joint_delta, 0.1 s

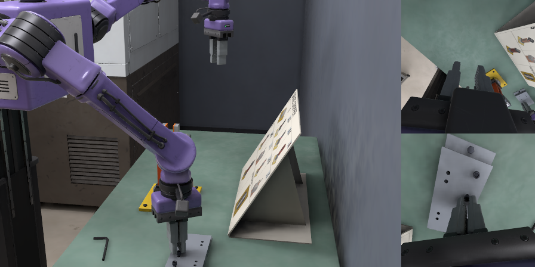R joints 103 35 36 86 95 54 76, 530 -271 38, 0 0 -100, -80 -60 0, 8. L joints 147 65 40 109 78 106 -134, 459 338 331, 0 0 -100, 72 -69 0, 28. Torso joints 823. Base. Camera 838 -1147 593, -27 91 -31, 96 28 0

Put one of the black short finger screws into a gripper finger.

R533510496526497519497492 L501501500501499501500500 B500500500
